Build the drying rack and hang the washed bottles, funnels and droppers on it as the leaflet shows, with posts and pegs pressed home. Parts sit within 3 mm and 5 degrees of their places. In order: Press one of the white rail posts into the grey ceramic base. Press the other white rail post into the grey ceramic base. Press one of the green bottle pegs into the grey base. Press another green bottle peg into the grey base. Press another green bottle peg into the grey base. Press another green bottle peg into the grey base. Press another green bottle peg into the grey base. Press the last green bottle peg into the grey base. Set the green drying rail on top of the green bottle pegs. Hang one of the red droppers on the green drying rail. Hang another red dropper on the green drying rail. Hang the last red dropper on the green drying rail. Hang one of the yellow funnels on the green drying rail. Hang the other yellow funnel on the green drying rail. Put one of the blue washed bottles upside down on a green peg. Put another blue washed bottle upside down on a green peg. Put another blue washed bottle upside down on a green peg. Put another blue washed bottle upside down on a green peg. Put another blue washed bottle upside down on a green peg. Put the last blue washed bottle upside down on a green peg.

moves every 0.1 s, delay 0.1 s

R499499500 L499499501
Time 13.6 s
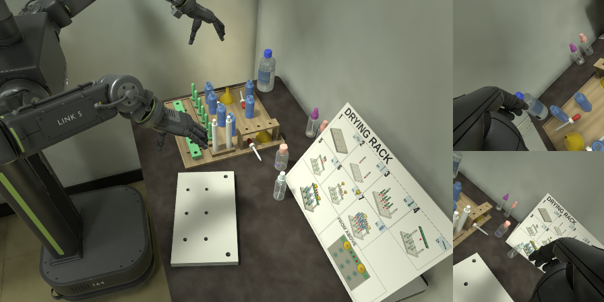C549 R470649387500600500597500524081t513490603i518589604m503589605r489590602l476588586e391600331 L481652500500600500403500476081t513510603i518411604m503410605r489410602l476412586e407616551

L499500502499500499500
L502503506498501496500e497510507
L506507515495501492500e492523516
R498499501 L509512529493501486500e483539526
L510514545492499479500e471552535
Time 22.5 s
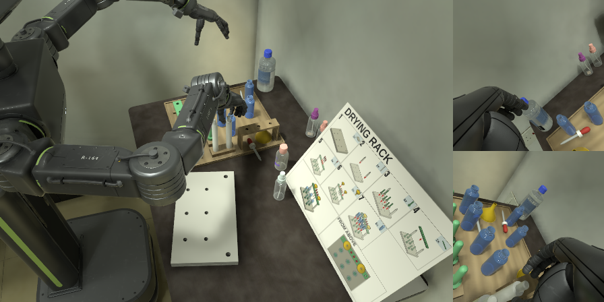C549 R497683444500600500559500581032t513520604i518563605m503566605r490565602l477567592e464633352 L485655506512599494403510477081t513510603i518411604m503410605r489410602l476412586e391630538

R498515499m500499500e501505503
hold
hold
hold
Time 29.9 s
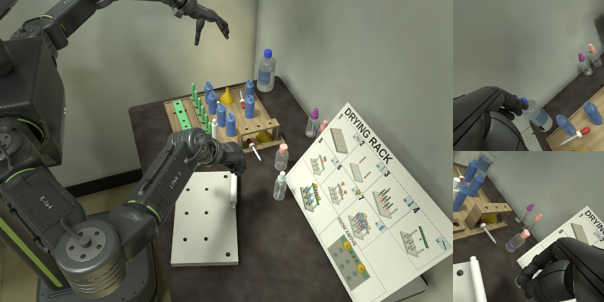C549 R498681392510599503582490556000t511549599i518543605m503537602r490542602l477544592e441634309 L485655505512599494403510477081t513510603i518411604m503410605r489410602l476412586e391629538

R493501440500511497500t507516486
R494501441501511497500t507515487
R494501444501511498500i498486491
R494501449501510498500i498487492
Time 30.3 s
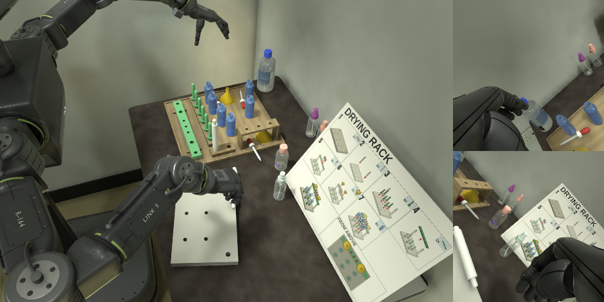C549 R496682371514599503589486544000t511559593i517535601m504534600r490542602l477544592e426636298 L485655505512599494403510477081t513510603i518411604m503410605r489410602l476412586e391629538

R494500456500508498500
R495500465500507498500
R497503476500505499500
R498506486
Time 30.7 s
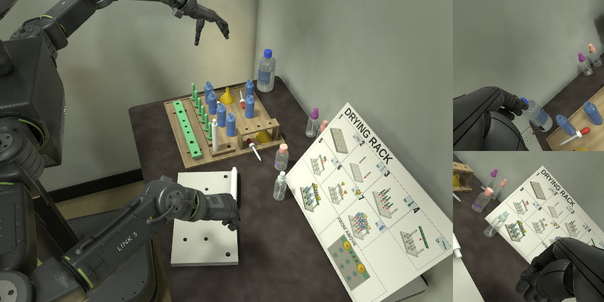C549 R495682356516599502592484535000t511559593i517535601m504534600r490542602l477544592e414638292 L485655505512599494403510477081t513510603i518411604m503410605r489410602l476412586e391629538

R499509494
R499509498
R499506499
hold
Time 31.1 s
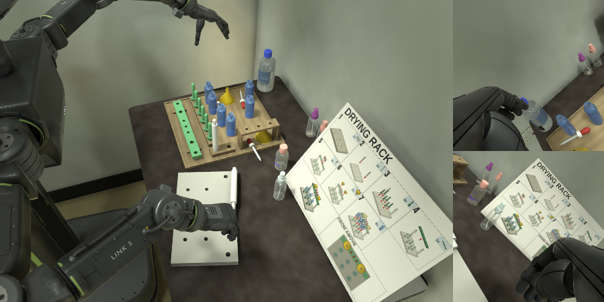C549 R495685352517599502593484532000t511559593i517535601m504534600r490542602l477544592e411638291 L485655505512599494403510477081t513510603i518411604m503410605r489410602l476412586e391629538

R499500500
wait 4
R499499501
hold
hold
hold
Rt507515488
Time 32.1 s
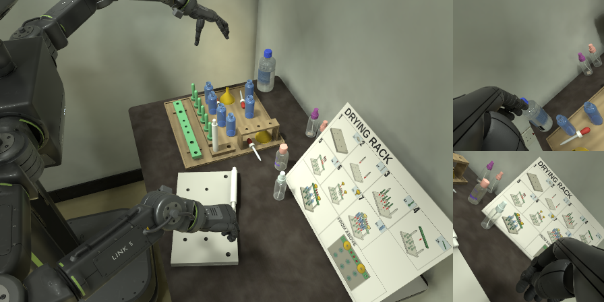C549 R495685352517599502593484532000t511559593i517535601m504534600r490542602l477544592e412638291 L485655505512599494403510477081t513510603i518411604m503410605r489410602l476412586e391629538

Rt505507496i499497499m500501501r500499499
Rt501485508i501518506m499514505r502492491l502496498
Rt496454513i504541505m499535508r503486474l507488486
Rt498436511i502543502m499547506r501492462l508486470
Rt498435510i503540499m499549505r500500469l502494465
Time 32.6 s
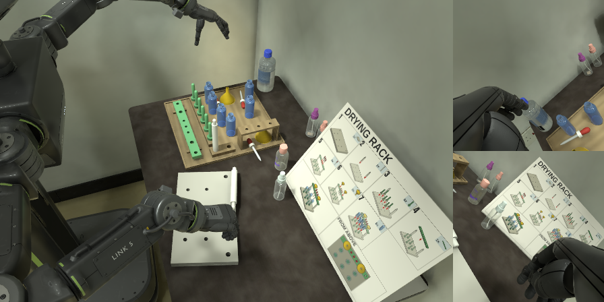C549 R495685352517599502593484532000t512553597i520554607m503543603r492529583l483534582e412638291 L485655505512599494403510477081t513510603i518411604m503410605r489410602l476412586e391629538

Rt503459499i500521496m503530498r500506482
Rt503483497i500509498m503513498r500503493l499503490
hold
Rl500500499
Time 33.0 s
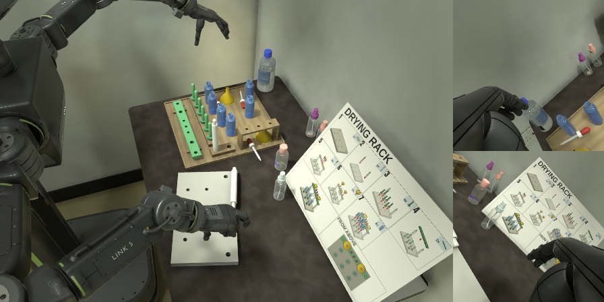C549 R495685352517599502593484532081t512492604i520589604m505588606r492533556l482532552e412638291 L485655505512599494403510477081t513510603i518411604m503410605r489410602l476412586e391629538

R500500501t500504501i500497501m500497500l500501498
R500501505501501500500t500510501i500493501m500491500
R501504510501503501500t500515501i500489500m500489500
R502506519502505502500t500512500m500489500
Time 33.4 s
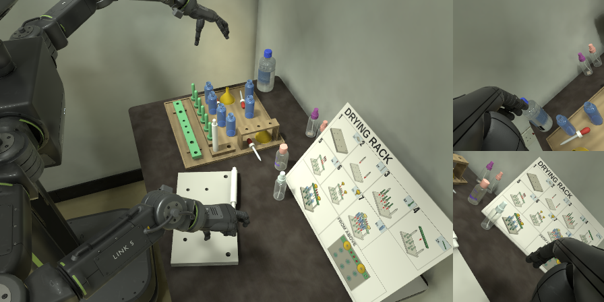C549 R495686353517599502593484532073t513497605i520582607m505583606r492533556l482533550e412638292 L485655505512599494403510477081t513510603i518411604m503410605r489410602l476412586e391629538

R503509527503507503500t500510500i500495499m500489500
R504512536504509505500t500511500i500493500m500488500
R505515542504511506500t500506500i500489500m500488500e545500522
R507517549505512507500t500504500m500495500e551500529
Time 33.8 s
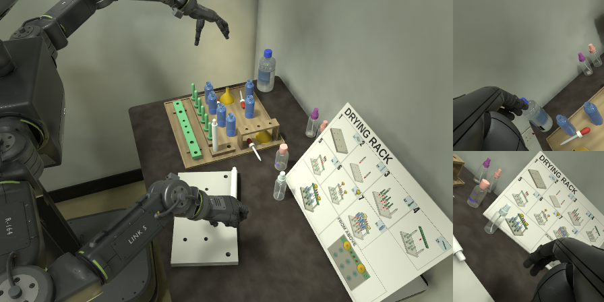C549 R496689363512599505596487523046t513512605i520571606m505568606r492533556l482533550e420638295 L485655505512599494403510477081t513510603i518411604m503410605r489410602l476412586e391629538

R508518552505513507500t500503500i500496500m500495500e553501535
R508519554506514507500t500503500i500496500e552504541
R508519552506513506500t500500499i500498500m500498500e547506542
R506517545505512505500t501509498i499493498m500495498r500501499l500500499
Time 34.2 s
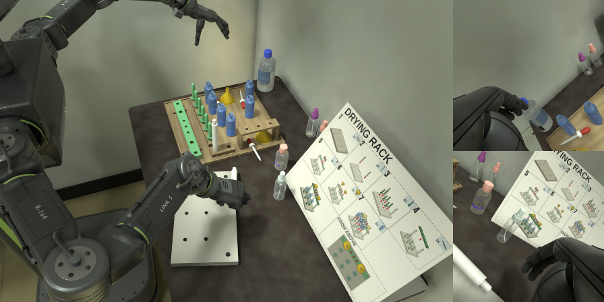C549 R499696380505599509600495507035t513515605i520563606m505562606r492533556l482533550e437639305 L485655505512599494403510477081t513510603i518411604m503410605r489410602l476412586e391630538

R505515536504509504500t500502500i500499500m500500499r500501500l500500499
R503514524503507503500m500501500l500501500
R501515514l500500501
R500516507
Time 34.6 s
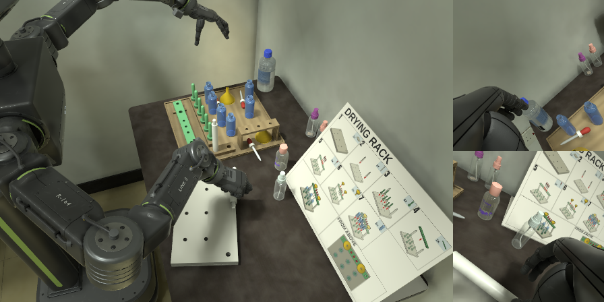C549 R501701392501599513600500496031t513518604i520562606m505561605r492534556l482533550e448641317 L485655505512599494403510477081t513510603i518411604m503410605r489410602l476412586e391629538

R499517503
R499516501500500500500
R499513500
R499508499
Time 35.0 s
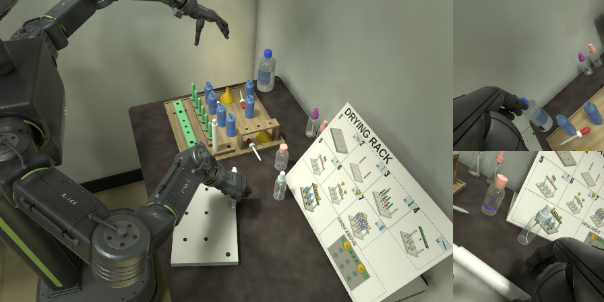C549 R501707393500599514600500496032t513517605i520562606m505562605r492534556l482533550e450644319 L485655505512599494403510477081t513510603i518411604m503410605r489410602l476412586e391629538

hold
hold
hold
R499500500
R499502500
